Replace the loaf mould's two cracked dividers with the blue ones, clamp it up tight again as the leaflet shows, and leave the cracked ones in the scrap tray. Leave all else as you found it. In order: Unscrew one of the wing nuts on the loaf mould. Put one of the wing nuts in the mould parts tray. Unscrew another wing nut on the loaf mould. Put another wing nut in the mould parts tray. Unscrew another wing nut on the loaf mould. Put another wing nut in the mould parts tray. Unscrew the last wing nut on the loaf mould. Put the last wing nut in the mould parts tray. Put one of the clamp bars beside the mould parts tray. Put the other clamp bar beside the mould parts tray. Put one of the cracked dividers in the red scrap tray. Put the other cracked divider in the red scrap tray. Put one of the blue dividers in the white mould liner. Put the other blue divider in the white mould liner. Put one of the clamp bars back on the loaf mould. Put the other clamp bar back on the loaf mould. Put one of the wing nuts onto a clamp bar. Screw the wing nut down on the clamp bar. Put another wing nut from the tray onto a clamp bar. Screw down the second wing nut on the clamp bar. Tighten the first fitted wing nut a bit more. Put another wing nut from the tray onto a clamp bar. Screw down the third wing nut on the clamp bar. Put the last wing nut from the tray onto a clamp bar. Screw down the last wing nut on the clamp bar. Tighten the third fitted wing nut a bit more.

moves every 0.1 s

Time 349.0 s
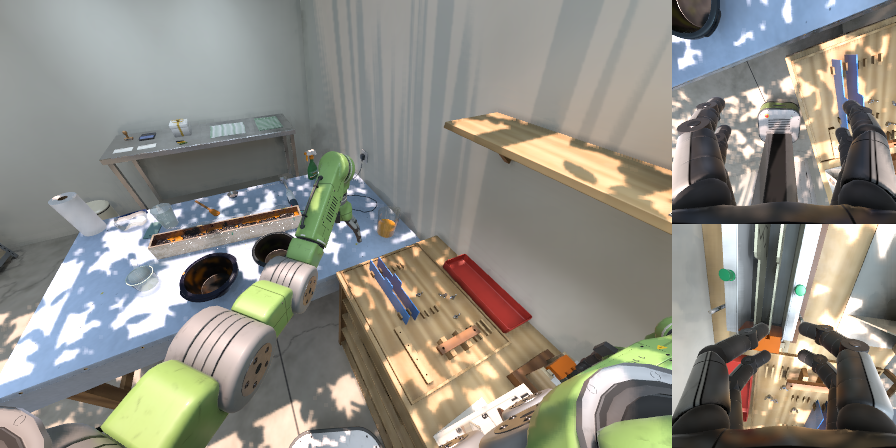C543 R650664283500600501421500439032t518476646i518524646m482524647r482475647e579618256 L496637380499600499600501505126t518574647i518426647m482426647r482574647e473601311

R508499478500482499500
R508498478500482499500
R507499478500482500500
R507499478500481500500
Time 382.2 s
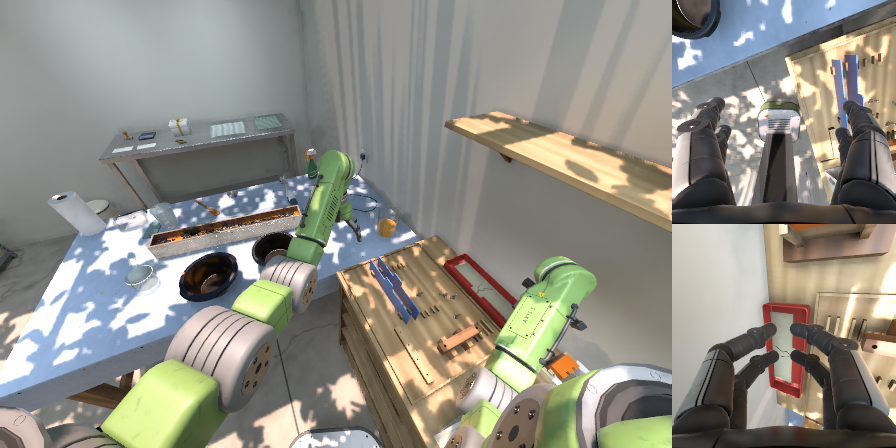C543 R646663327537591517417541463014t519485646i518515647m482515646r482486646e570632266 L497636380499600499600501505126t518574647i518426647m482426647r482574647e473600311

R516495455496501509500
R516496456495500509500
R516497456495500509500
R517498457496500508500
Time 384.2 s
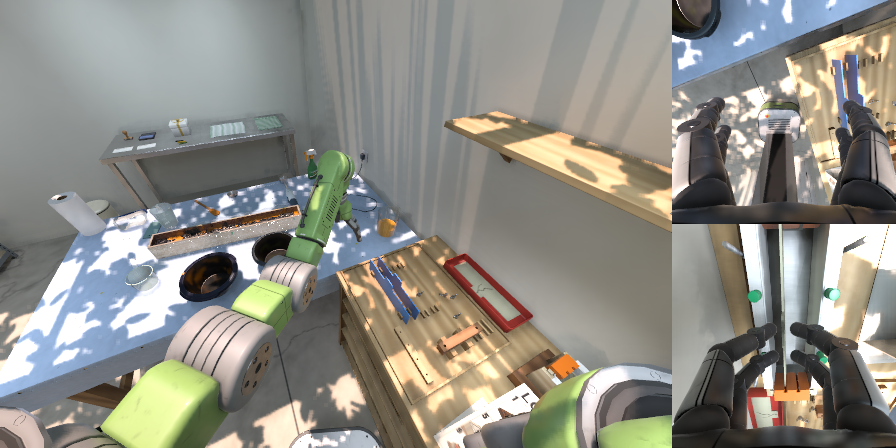C543 R672668264500600500409501459014t519485646i518515647m482515646r482486646e596617252 L496636380499600499600501505126t518574647i518426647m482426647r482574647e473600312

R500504498
R500505499
R500505500
R499505500
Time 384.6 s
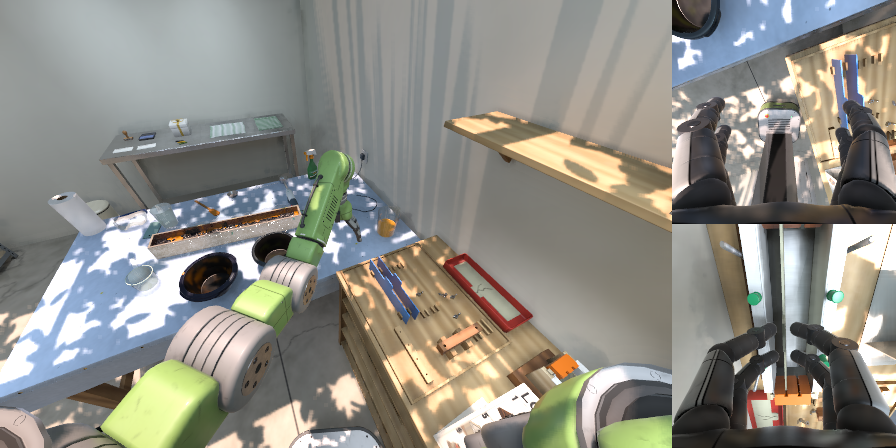C543 R672670264500600500409500459014t519485646i518515647m482515646r482486646e596618252 L496636380499600499600501505126t518574647i518426647m482426647r482574647e472600312

R498504499
R498504498
R499504498
R499504499
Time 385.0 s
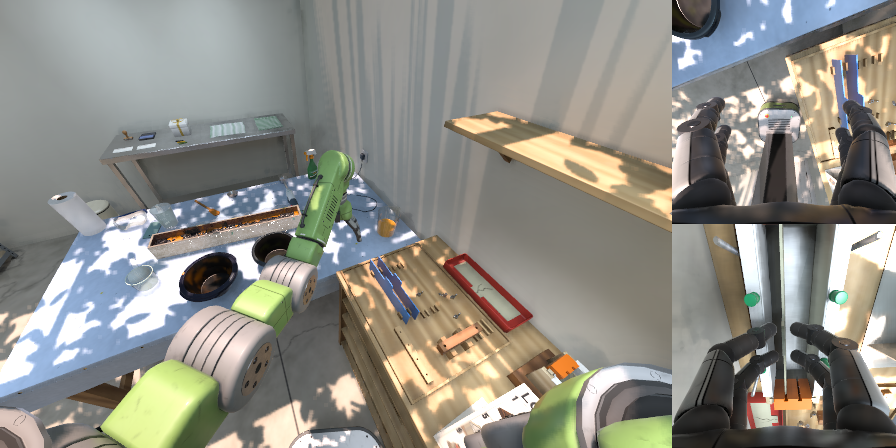C543 R672672264500600500409501459014t519485646i518515647m482515646r482486646e596619252 L496636380499600499600501505126t518574647i518426647m482426647r482574647e473600312

R499504499
R498505499
R499504499
R499504499
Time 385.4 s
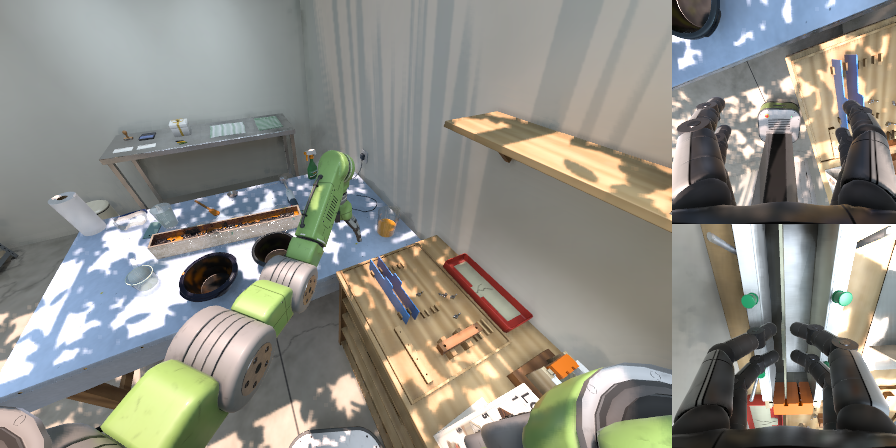C543 R672674264500600500409501459014t519485646i518515647m482515646r482486646e596620252 L496636380499600499600501505126t518574647i518426647m482426647r482574647e472600312

R499504499
hold
hold
hold
Rt500504500i500495500m500495500r500504500
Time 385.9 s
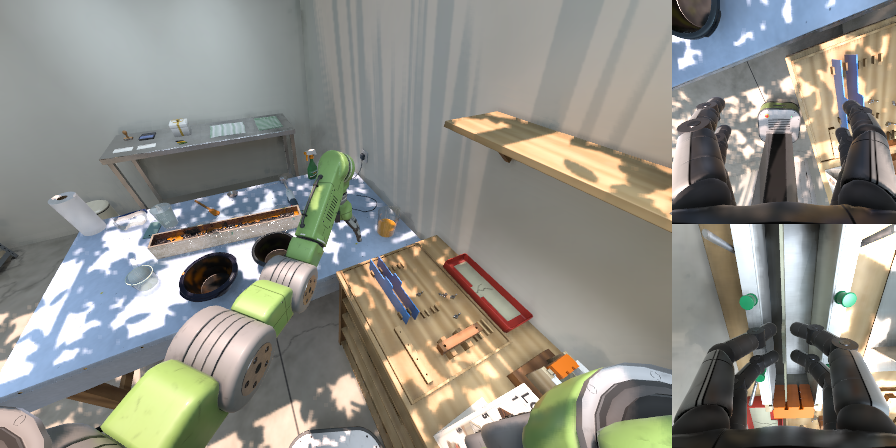C543 R672676264500600500409501459014t519485646i518515647m482515646r482486646e596621252 L496636380499600499600501505126t518574647i518426647m482426647r482574647e472600312

hold
Rt500504500i500495500m500495500
Rt500504500i500495500m500495500r500504500
Rt500504500i500495500m500495500r500504500
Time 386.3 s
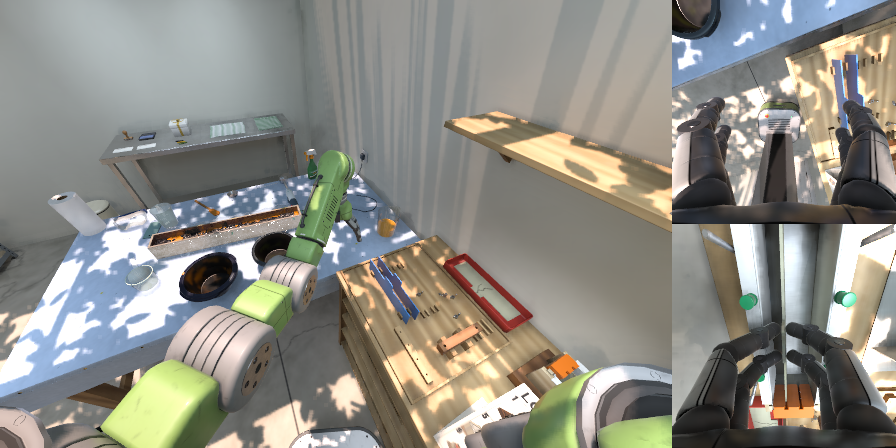C543 R672676264500600500409501459004t519490646i518509647m482510647r482490646e596621252 L496636380499600499600501505126t518574647i518426647m482426647r482574647e472600312

Rt500504500i500495500m500495500r500504500
Rt500499500i500499500m500499500r500502500
Rt500506497i500490495m500491495r500508496
Rt500512494i500481490m500481490r500518491
Rt500518490i500474484m500475485r500525485
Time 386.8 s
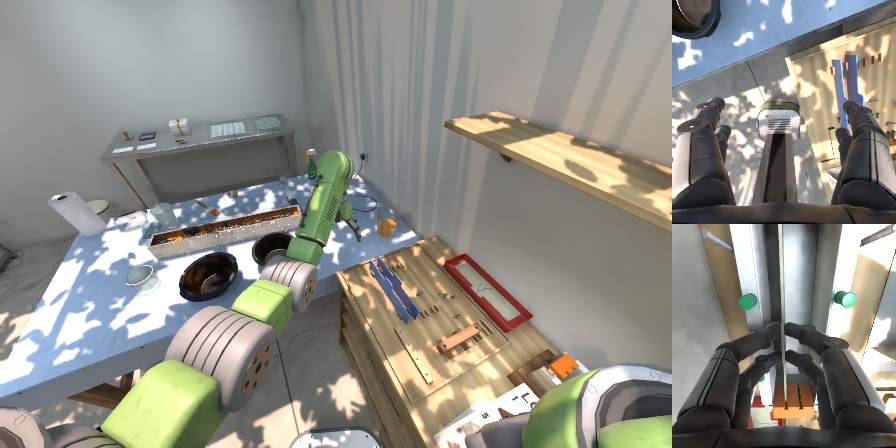C543 R672676264500600500409501459000t519492646i518506646m482506646r482492646e596621252 L496636380499600499600501505126t518574647i518426647m482426647r482574647e473600312

Rt500517491i500475485m500476486r500524486
Ri500476486
hold
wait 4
R499498499
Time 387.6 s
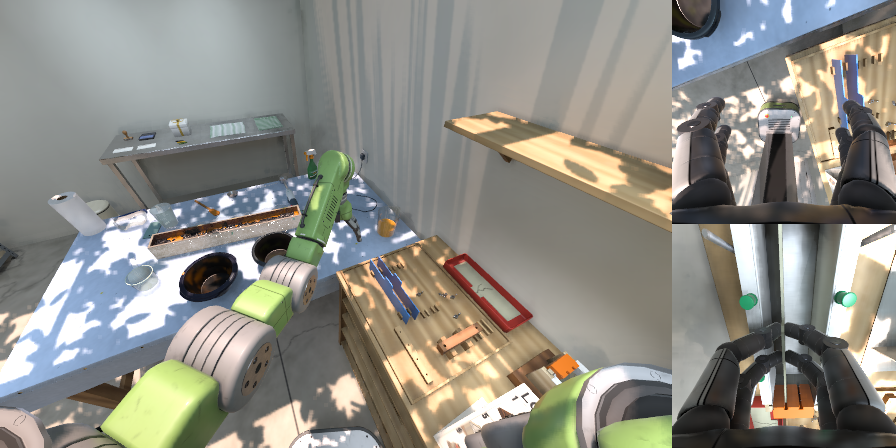C543 R672676264500600500409501459000t519493646i518506646m482506646r482493646e596621252 L496636380499600499600501505126t518574647i518426647m482426647r482574647e472600312

R499496499
R499494498
R499494498
R498494498
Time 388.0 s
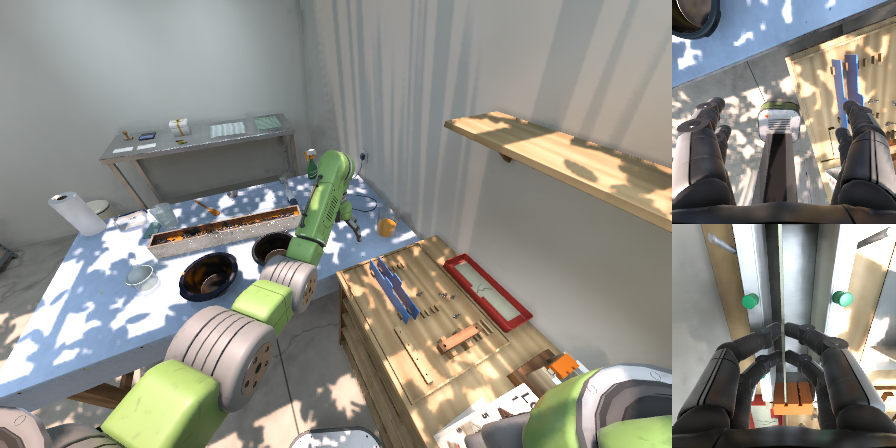C543 R672674264501600501409501459000t519493646i518506646m482506646r482493646e596620252 L496636380499600499600501505126t518574647i518426647m482426647r482574647e472600312

R498493499
R499492499
R499492499
R499493499
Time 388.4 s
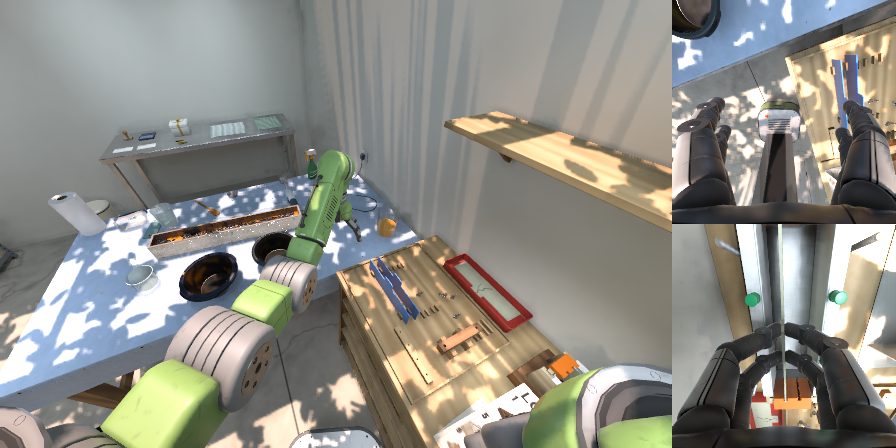C543 R672671264501600500409501459000t519493646i518506646m482506646r482493645e596619252 L496636380499600499600501505126t518574647i518426647m482426647r482574647e472600312

R499494499
R499493499
R499492499
R499493499
